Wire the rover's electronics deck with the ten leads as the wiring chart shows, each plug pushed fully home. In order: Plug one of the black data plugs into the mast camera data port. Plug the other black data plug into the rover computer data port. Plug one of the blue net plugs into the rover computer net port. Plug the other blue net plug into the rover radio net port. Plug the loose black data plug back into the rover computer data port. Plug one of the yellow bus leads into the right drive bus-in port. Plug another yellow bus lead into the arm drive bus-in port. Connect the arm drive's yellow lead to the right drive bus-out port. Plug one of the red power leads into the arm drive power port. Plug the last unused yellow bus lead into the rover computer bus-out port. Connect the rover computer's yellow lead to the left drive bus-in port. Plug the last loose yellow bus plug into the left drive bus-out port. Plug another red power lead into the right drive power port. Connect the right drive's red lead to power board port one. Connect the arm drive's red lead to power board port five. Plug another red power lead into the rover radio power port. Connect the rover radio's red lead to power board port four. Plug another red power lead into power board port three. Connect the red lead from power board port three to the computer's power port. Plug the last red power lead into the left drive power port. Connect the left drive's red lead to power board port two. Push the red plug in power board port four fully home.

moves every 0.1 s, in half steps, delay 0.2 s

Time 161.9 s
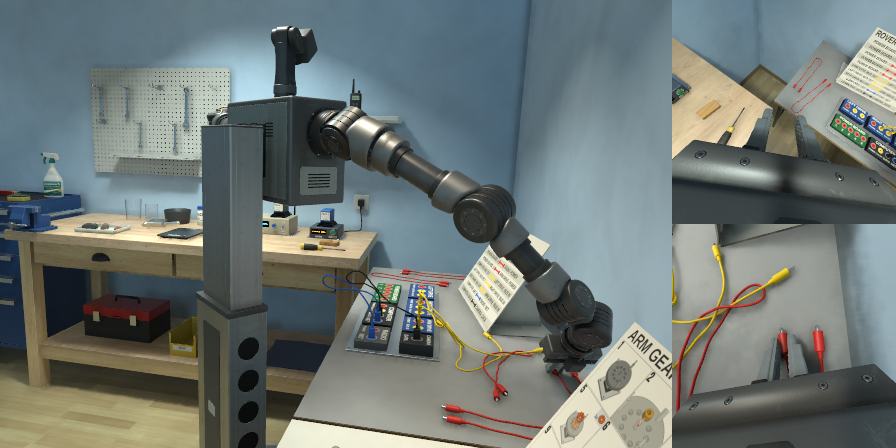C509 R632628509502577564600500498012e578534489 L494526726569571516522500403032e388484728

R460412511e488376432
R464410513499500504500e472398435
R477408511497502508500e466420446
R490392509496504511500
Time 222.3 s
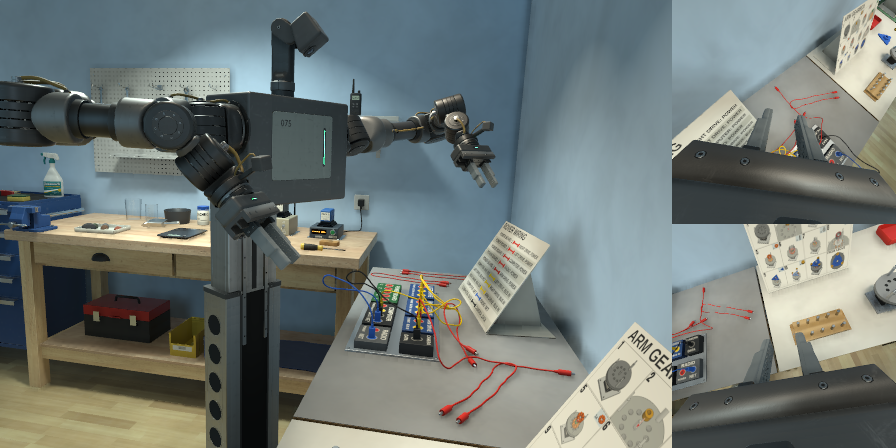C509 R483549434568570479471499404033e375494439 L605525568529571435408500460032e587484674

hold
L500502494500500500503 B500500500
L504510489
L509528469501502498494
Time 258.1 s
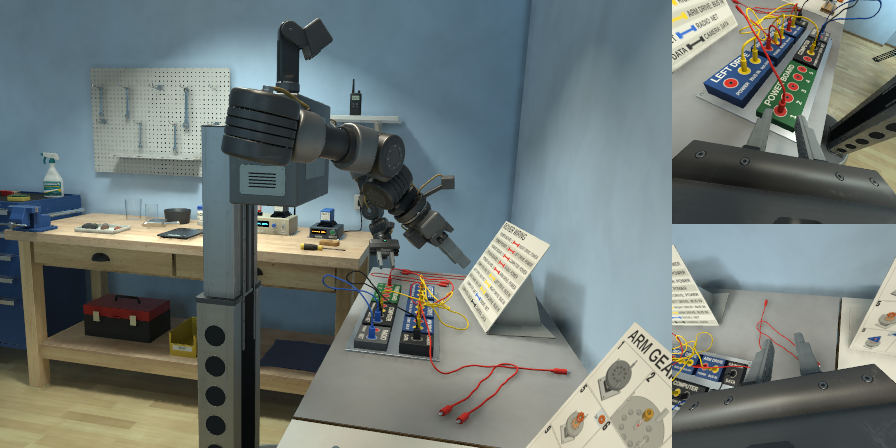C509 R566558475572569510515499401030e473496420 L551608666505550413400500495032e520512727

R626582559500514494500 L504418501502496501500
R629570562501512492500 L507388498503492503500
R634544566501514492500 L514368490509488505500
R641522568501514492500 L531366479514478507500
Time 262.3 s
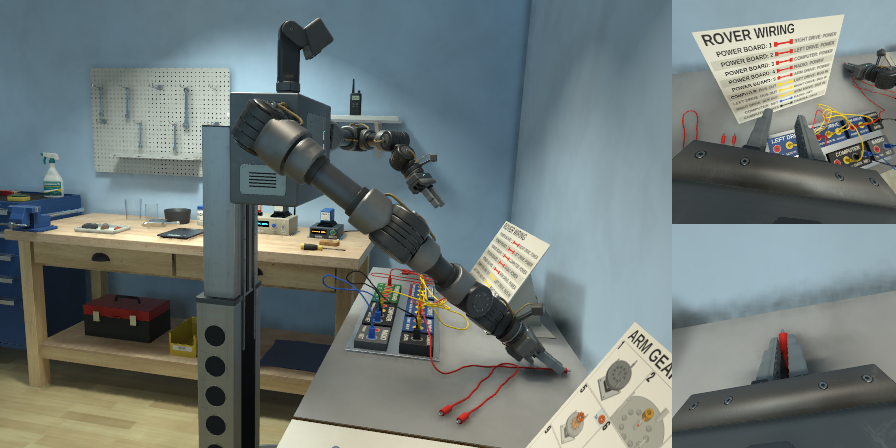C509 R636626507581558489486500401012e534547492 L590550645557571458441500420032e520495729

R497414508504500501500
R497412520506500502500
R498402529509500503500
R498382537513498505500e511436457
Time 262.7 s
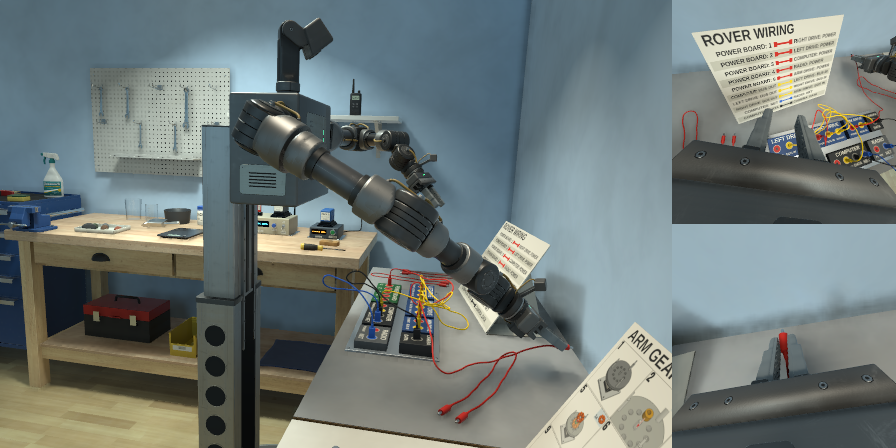C509 R636611508581558489486501401012e536537480 L590550645557570458441500420032e520495729

R490370545517498506500
R483370566525498509500
R474388593533500514500
R465414619541500521500
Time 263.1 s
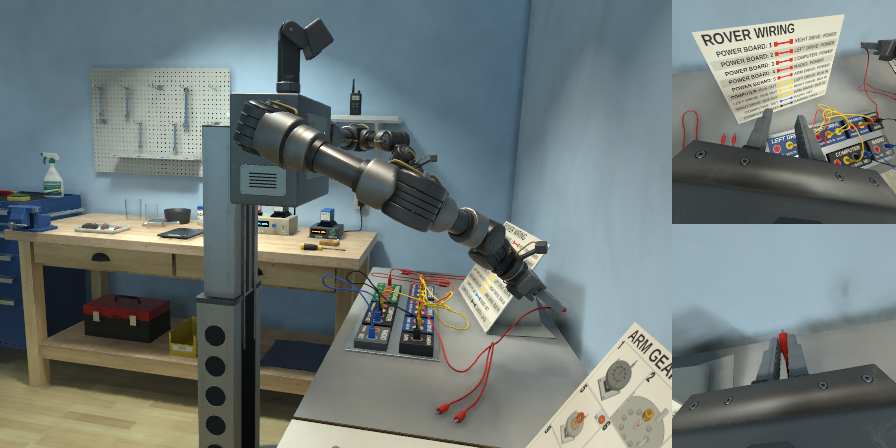C509 R634589515579561495487510401012e538527472 L590550645557571458441500420032e520495729

R455436635545500524500
R446456642547500529500
R438472648546500531500e525502562
R430484647545502535500
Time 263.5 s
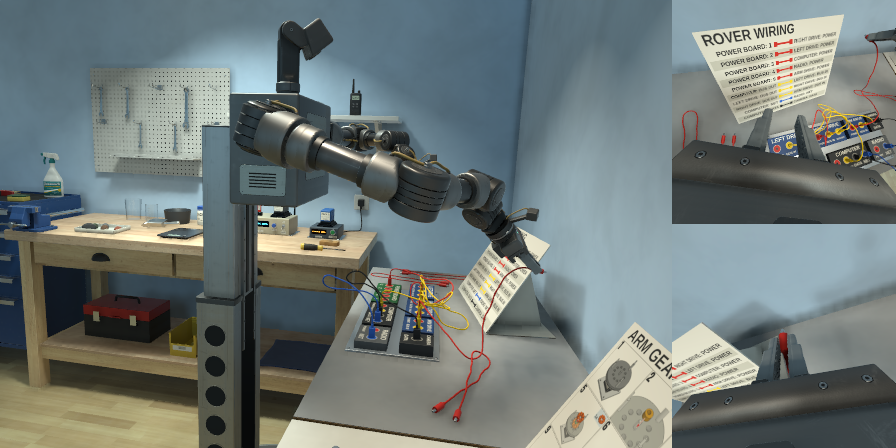C509 R627573538571569513484533407012e540522475 L590550645557571458441500420032e520495729

R421490648544502539500
R411492645541504542500
R403494638537504545500
R394496633534506548500
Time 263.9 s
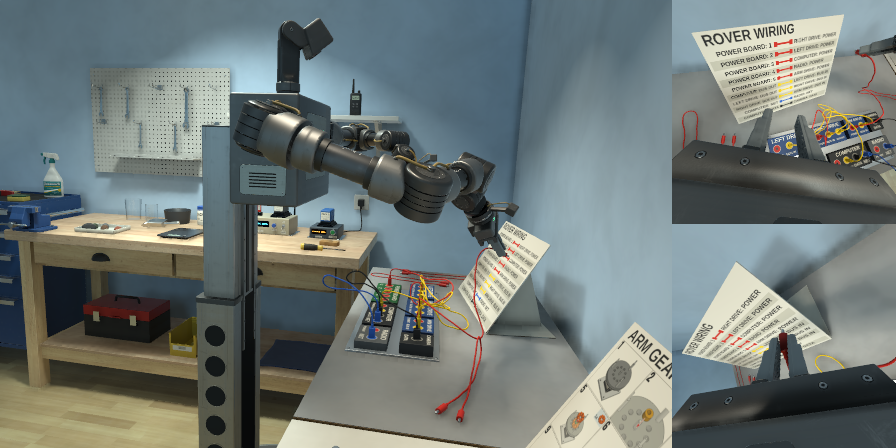C509 R613570565554577534473554420012e544524487 L590550645557571458441500420032e520495729

R389498622529506550500e512502570
R383504616526506554500e514484562
R381510603521506556500e514476551
R373518591516506558500e511480548
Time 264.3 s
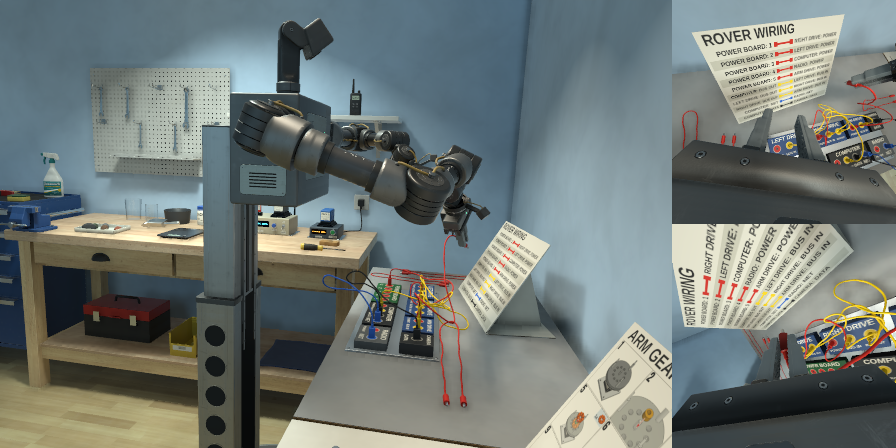C509 R591569592528582550449557435012e547526503 L590550645557571458441500420032e520495729

R366520580509508560500e507488551
R357524571504508563500e504494550
R350536560497508563500e497508550
R358556542491508556500e493518544
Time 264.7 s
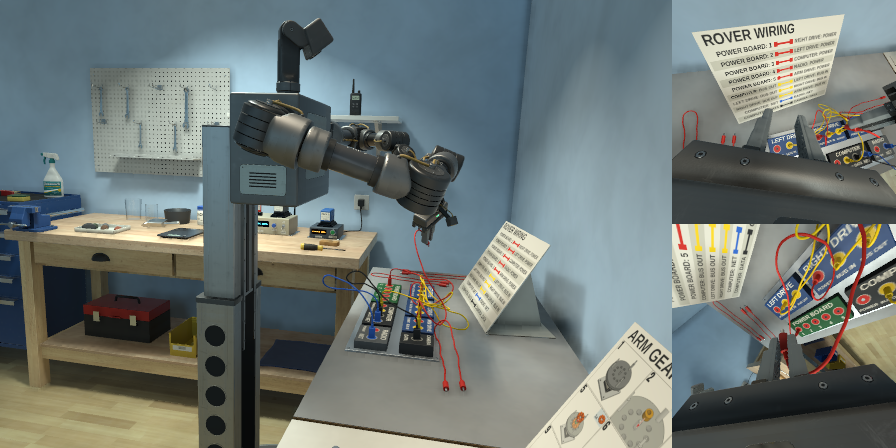C509 R565573609498583556427537443012e549523513 L590550645557571458441500420032e520495729

R371584523487506549500e483542536
R402608508489506538500
R434630502491504525500
R462634499495502515500
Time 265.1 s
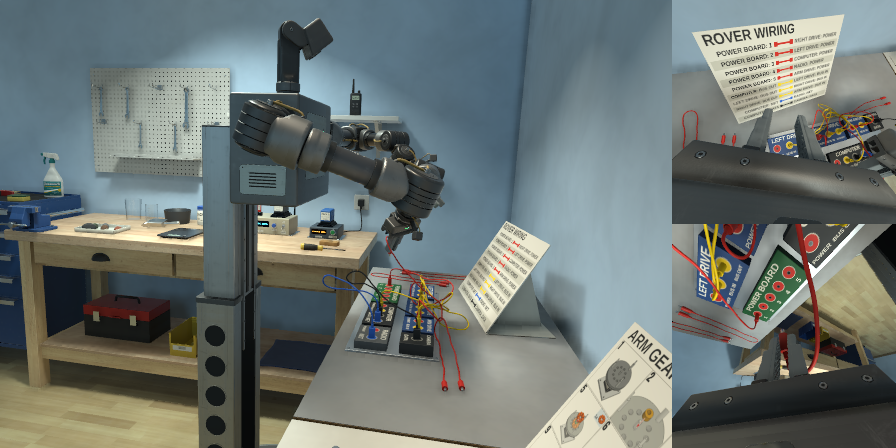C509 R543585614476582551417510444012e547527519 L590550646557570458441500420032e520495729

R481626500
R496598499
R508566496
R523536493498502499500
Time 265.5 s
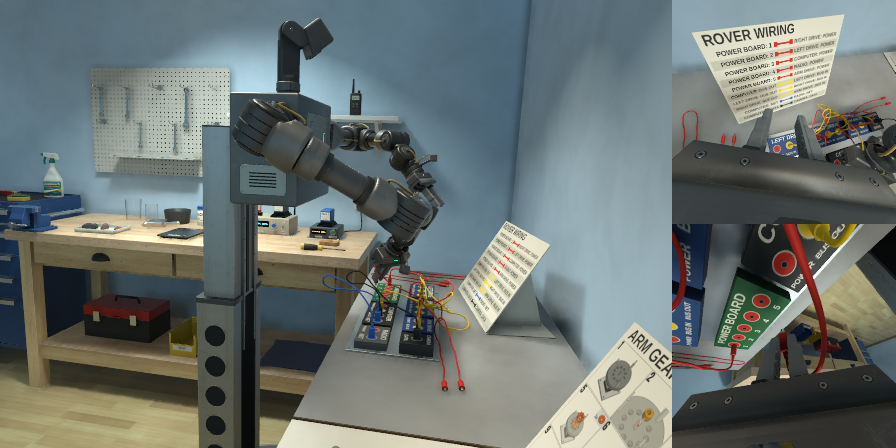C509 R536609614468581549416500445012e540540523 L590550645557571458441500420032e520495729

R537514492
R541502491
R532500494
R518500498
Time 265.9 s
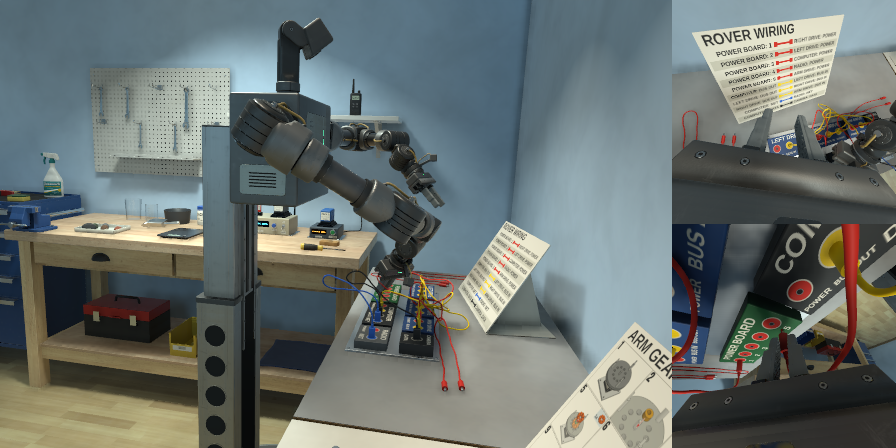C509 R541616613468582548416500446012e539543526 L590550645557570458441500420032e520495729

hold
hold
hold
hold
R499500502501500498500
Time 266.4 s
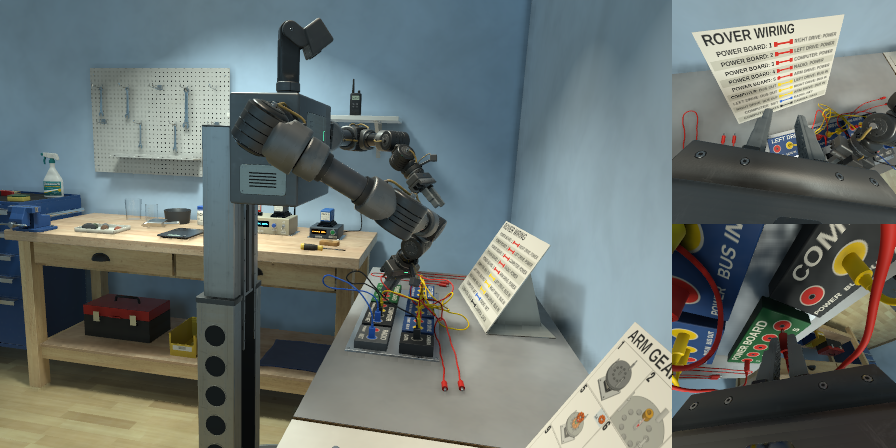C509 R544616613469582548416500446012e540541527 L590550645557570458441500420032e520495729

R497504503
R497508501
R500510500
R502510501
R502512501
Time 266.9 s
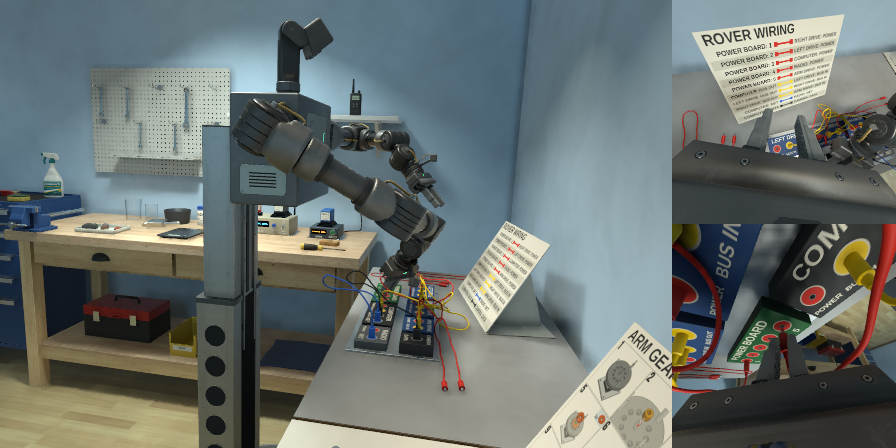C509 R544616613469582549416501446012e539542527 L590550645557571458441500420032e520495729

R502514501
R502514501
R502516501
R502518501
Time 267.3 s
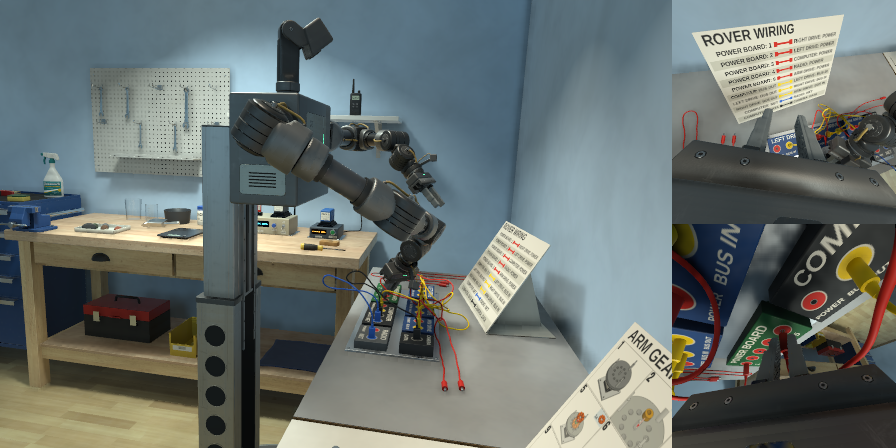C509 R544618613469582549416500446012e539542528 L590550645557570458441500420032e520495729

R501522503
R501522503
R502500501500500500500
hold
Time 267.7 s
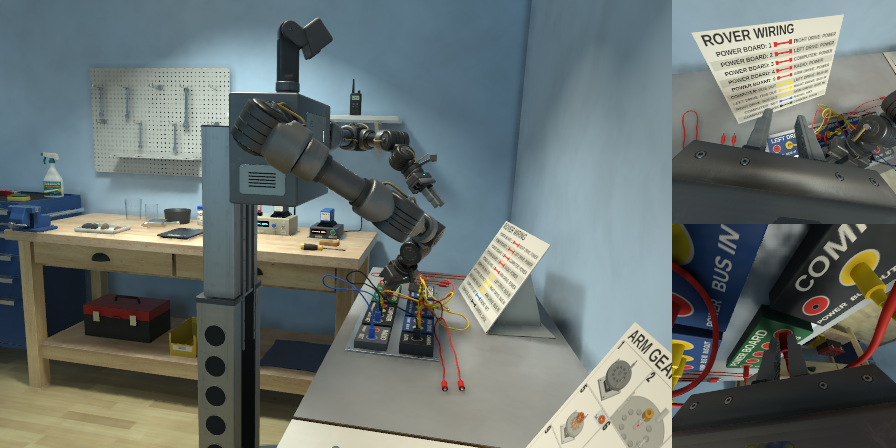C509 R544620613468581549416500446012e538543529 L590550645557570458441500420032e520495729

R502500501498500499500
hold
hold
hold
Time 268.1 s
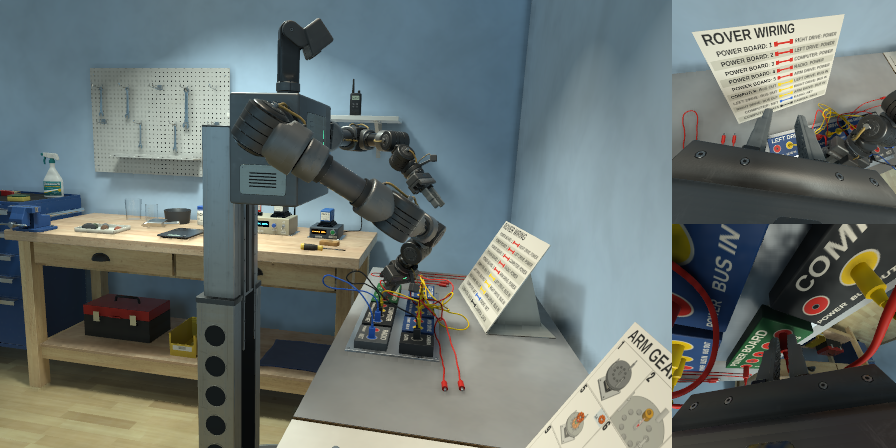C509 R544620613468581549416500445012e538543528 L590550646557571458441500420032e520495729

R502500501501500498521
hold
hold
hold
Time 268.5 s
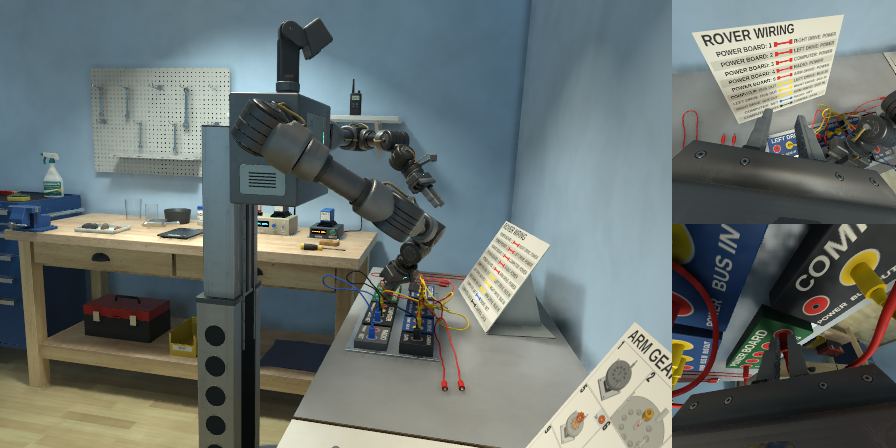C509 R544620613468581549416500445012e538543529 L590550645557570458441500420032e520495729

hold
R502490494
R507476487
R516454474
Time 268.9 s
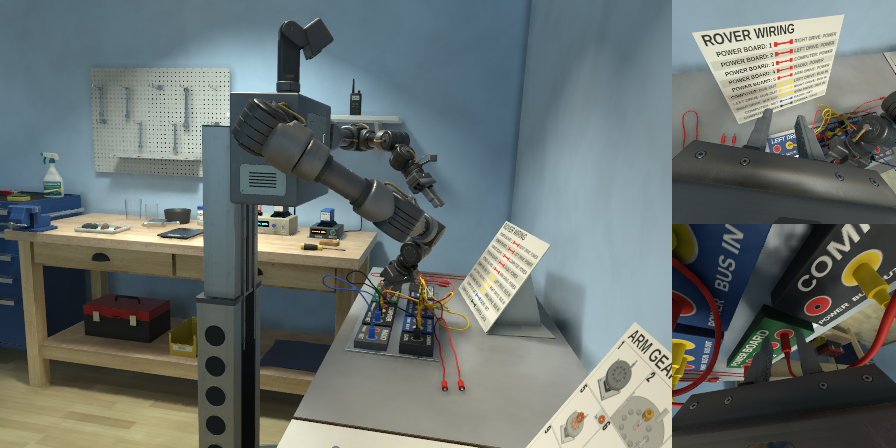C509 R544620613469582549416501445033e538543528 L590550645557570458441500420032e520495729

R521436463
R525430458
R522436461
R516444474500498500500
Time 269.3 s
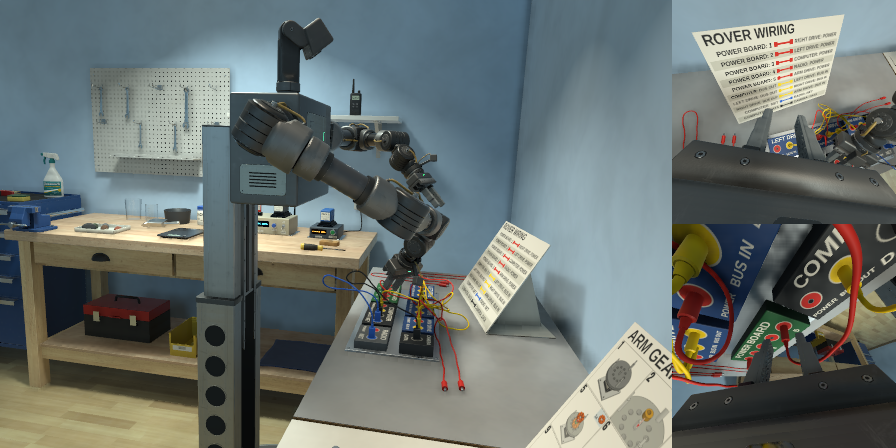C509 R547612609469582549416501446033e541539523 L590550645557570458441500420032e520495729

R509444486499498497500
R503424491498496493500
R502400482498494487500e526434462
R499384455500486475500e531410437
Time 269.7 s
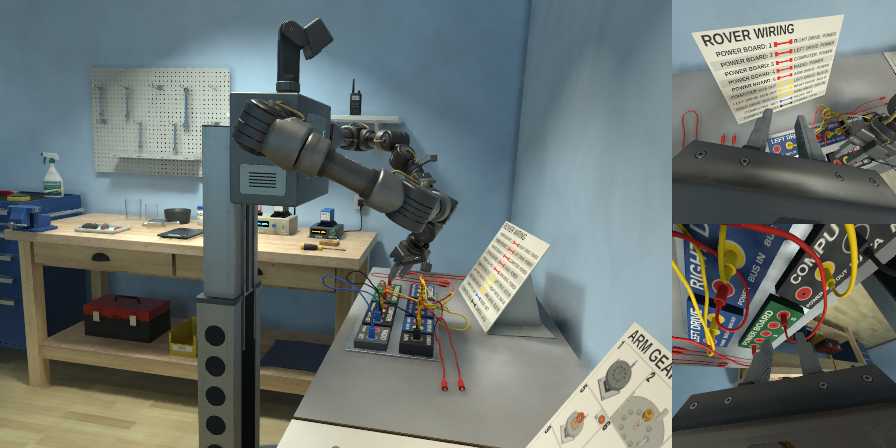C509 R550600604470582549416502445033e545534516 L590550645557571458441500420032e520495729

R497386425499480466500e527392412
R495406392497476459500e514394393
R499430368495476454500e498408379
R501452352493474453500e479432366
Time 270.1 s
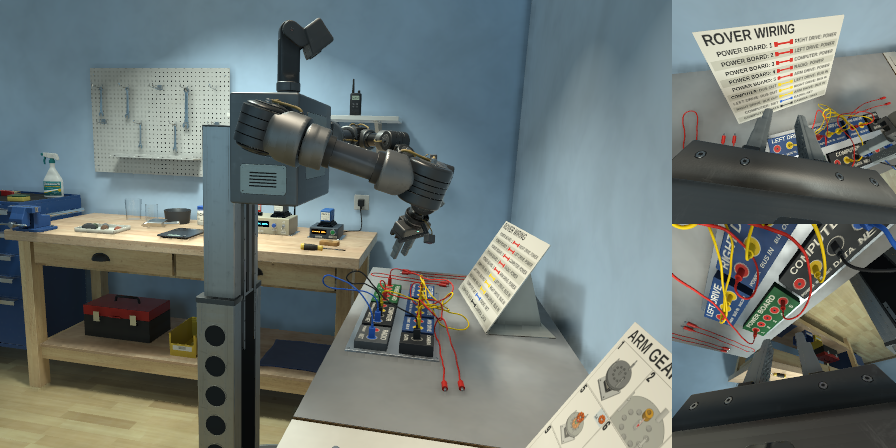C509 R550580596479586546422514439033e550518505 L590550646557570458441500420032e520495729

R502462342491472454500
R502474337488472456500
R501484339487474457500
R499494345487474457500
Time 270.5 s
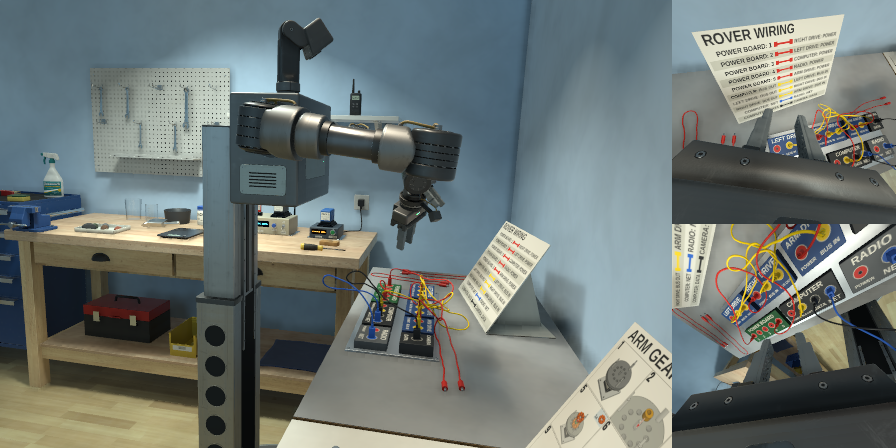C509 R550569570499591541440532427033e547503481 L590550645557571458441500420032e520495729

R498498347485474459500
R501502346483474458500
R502502342480474459500
R500494341478476459500
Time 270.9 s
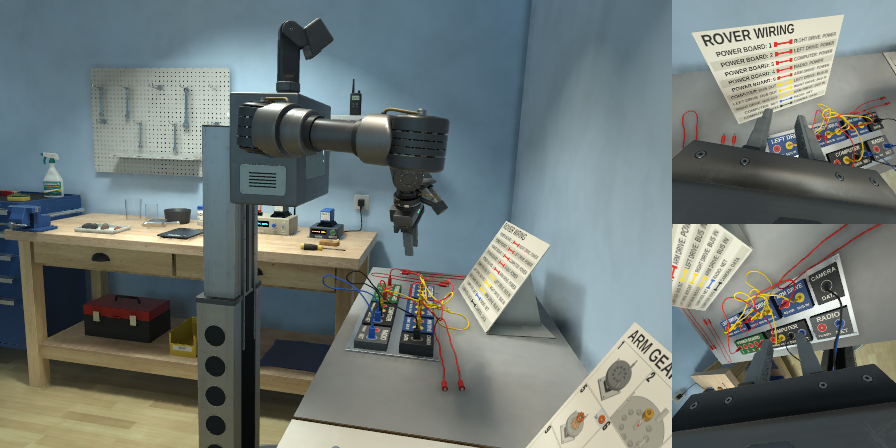C509 R551566540519592535465540415033e534500456 L590550645557570458440500420032e520495729

R497482340478476460500e338494386
R498462347476476460500
R501448356476476460500
R503440363472476458500
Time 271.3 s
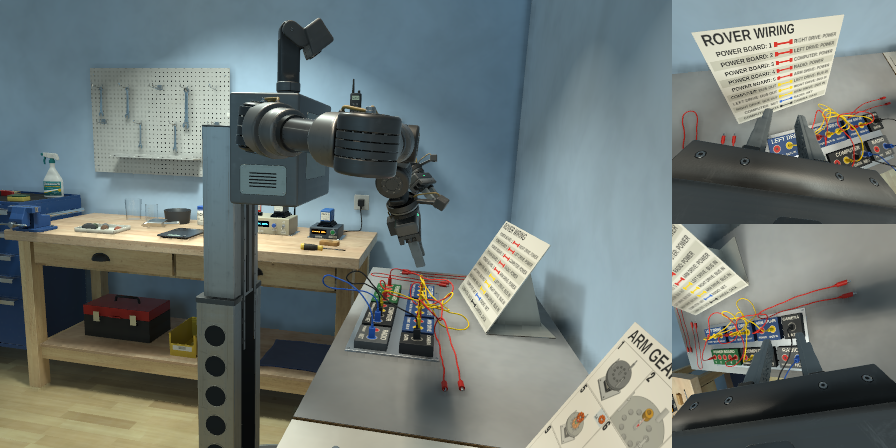C509 R551565506541587527493533406033e499500428 L590550645557571458441500420032e520495729

R506444369471478460500
R507452382471480462500
R507460401472482465500
R503474436479486476500
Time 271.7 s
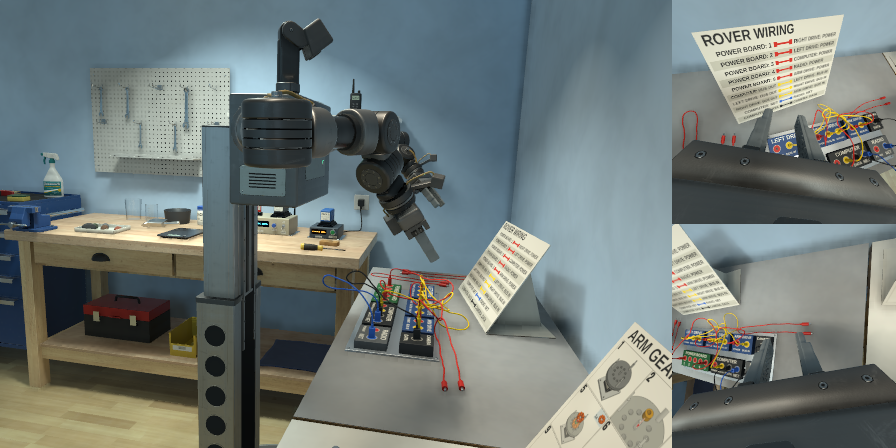C509 R551555483557579521512518402033e475498420 L590550645557570458440500420032e520495729

R502486469486492485500
R503494491
hold
hold
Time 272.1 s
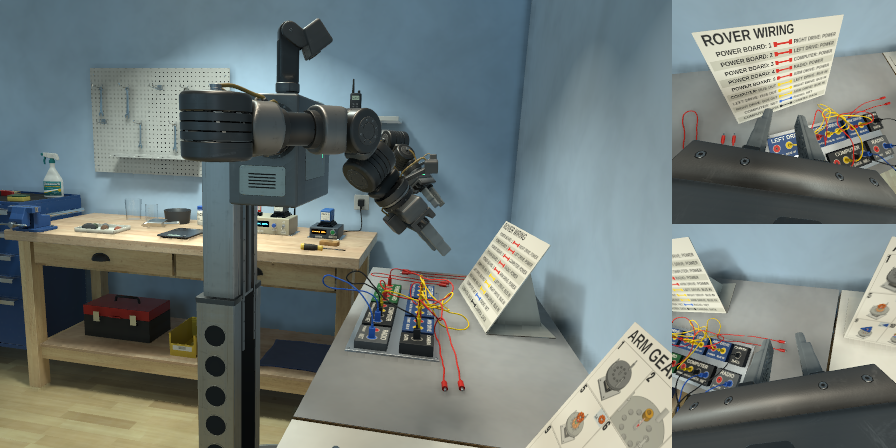C509 R552549469569571516523501403033e457497418 L590550645557570458441500420032e520495729

hold
hold
B500500497
B500500489
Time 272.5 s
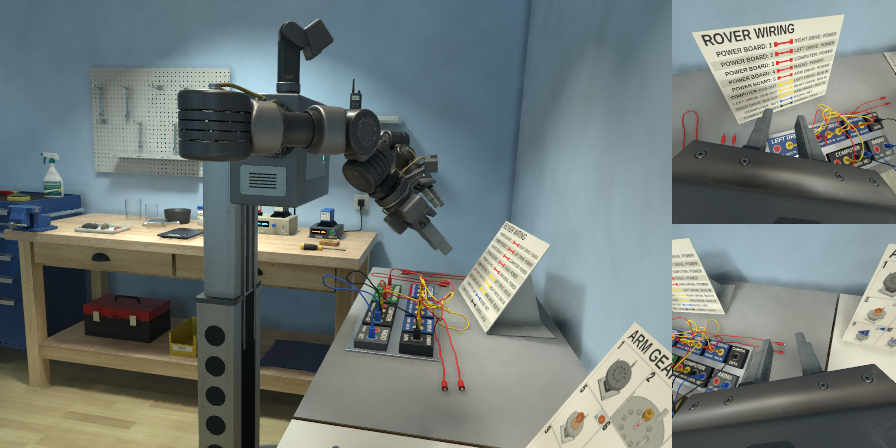C509 R553549469569570516523499403033e457497418 L590550645557571458441500420032e520495729

B500500476
R499500497 L501500498 B500500462
B500500451
R496502494 L500498494 B500500442
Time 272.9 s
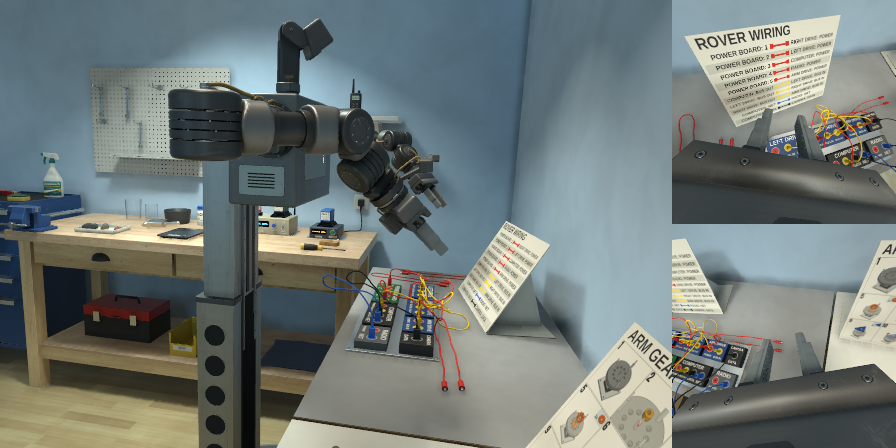C509 R549549466570570514520499402033e452497418 L592550641556570456438500422032e525495727

B500500433
B500500426
L500500500 B500500422
B500500421
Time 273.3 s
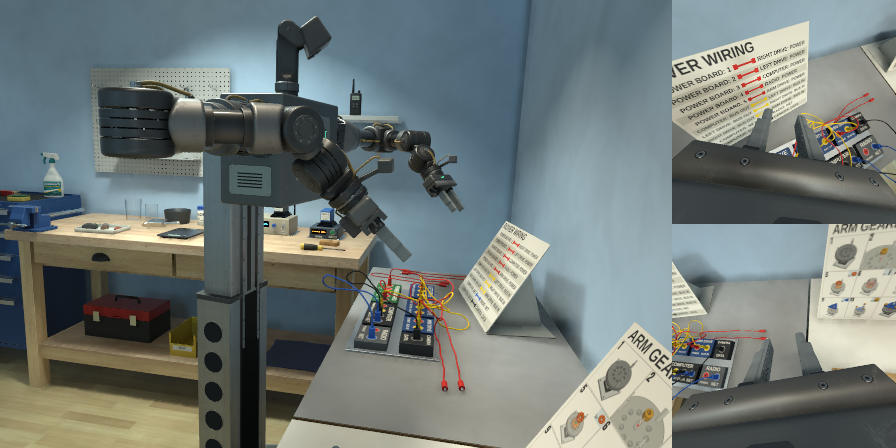C509 R525549450571570500501499400033e415496423 L601550613546570446424500435032e556495707

R498500499 B500500421
B500500423
B500500427
B500500434
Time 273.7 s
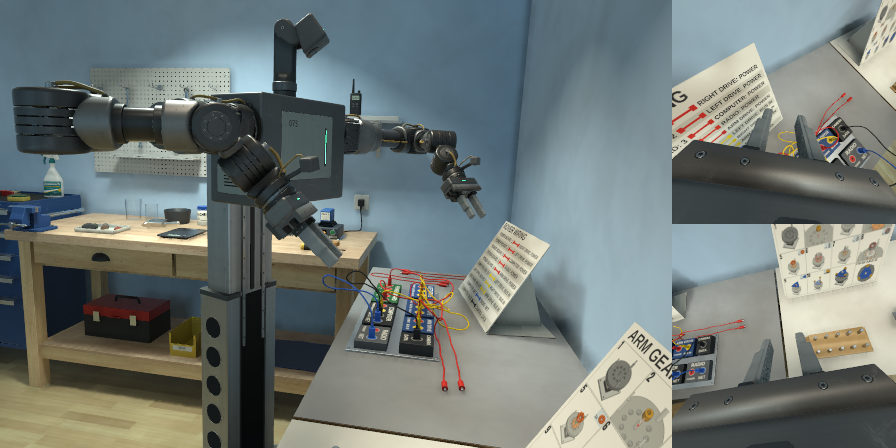C509 R497549438570570486481500402033e389496432 L605550583534571438413500451032e576495688

R501498503 B500500444
B500500454
L501500503 B500500465
R502500501 B500500478
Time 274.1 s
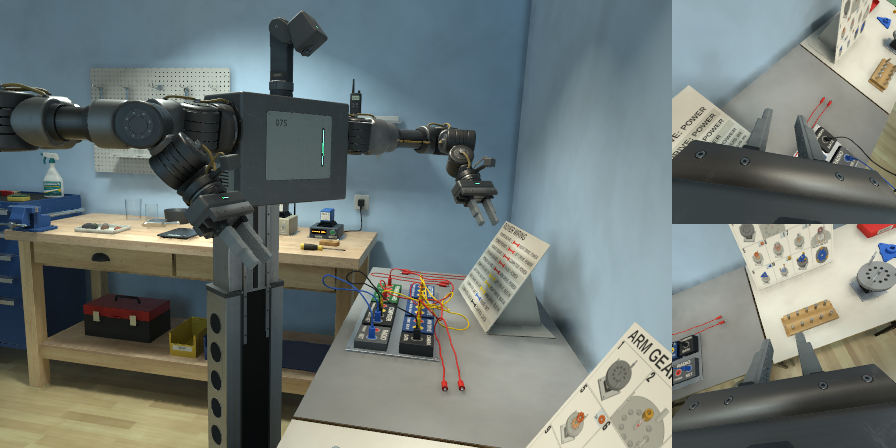C509 R469549432566570473462500407033e361496448 L602550554522571433405500469032e595495662

R504500501 L501500504
hold
hold
hold
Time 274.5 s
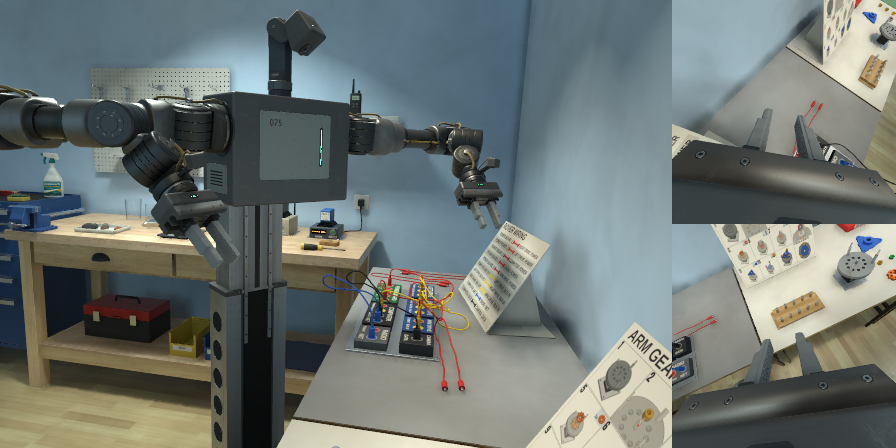C509 R458549432564570468455500411033e352496455 L600550543517571431403500476032e600495652

L500500500
hold
hold
hold
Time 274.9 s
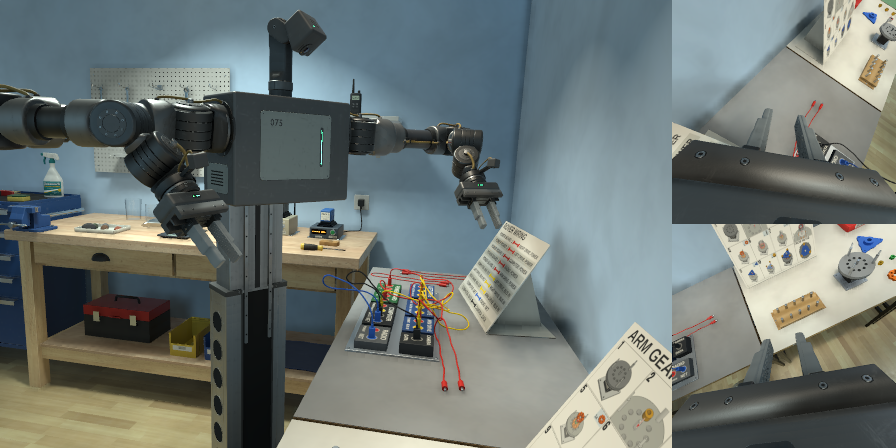C509 R459549432564570468455500410033e352497455 L600550544517570431403500476032e600495652

L497504497500502500496
L493510491498506499500
L479528476497510501500
L466548458497514501500
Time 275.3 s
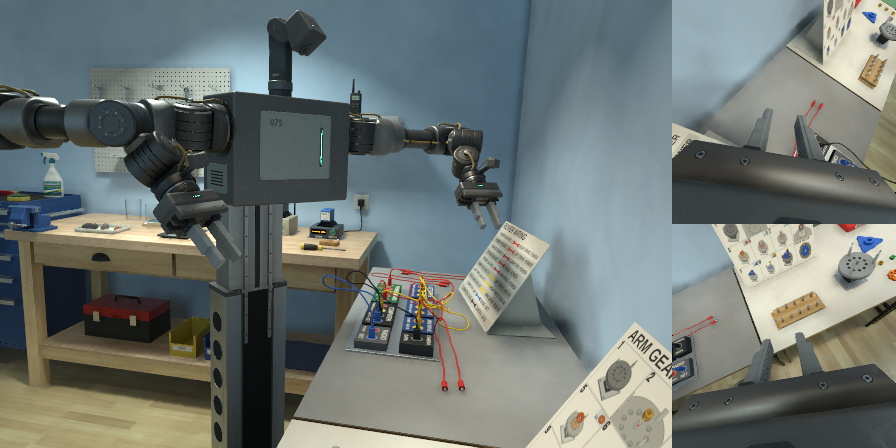C509 R459549432564570468456500410033e352497455 L600550543516570431403500477028e600495652

L447570433496518501500
L434580411494520500500
L421562388491522501500
L413532372491524501500e532546365
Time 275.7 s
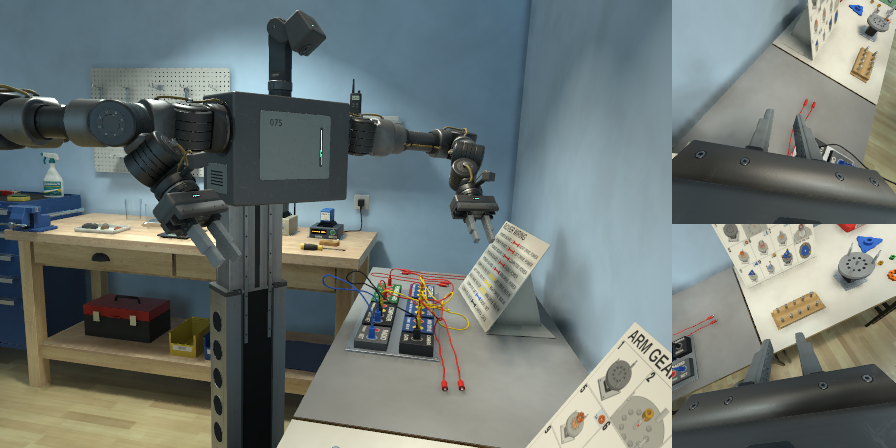C509 R459549432564570468455499410033e352497455 L591562532508568428401499488028e605502641

L409516366489526500500e522544359
L410522369487526500500e510546364
L419554381487524500500
L429588395487520500500
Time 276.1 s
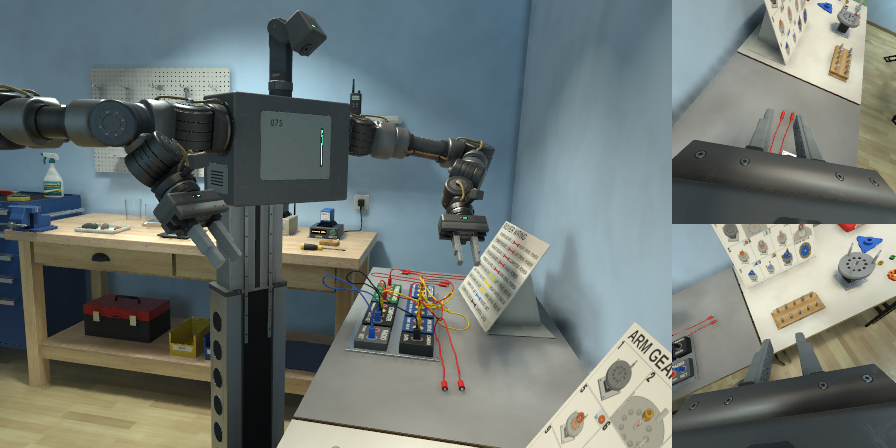C509 R459549432564570468455500410033e352497454 L577567510497565424400498503028e609508621

L449624423492516499500
L467640448492512499500
L484640473
L491626490496504499500e464576483
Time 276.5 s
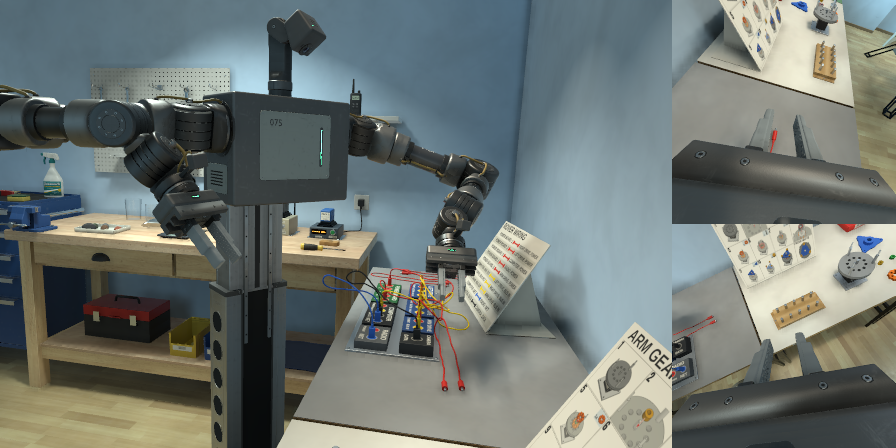C509 R459549432564570468455500410033e352496455 L564588490486559421401499516028e604529599

L496608501e470558489
L497596503e471550492
L501566503498500499500e478536497
L501534503
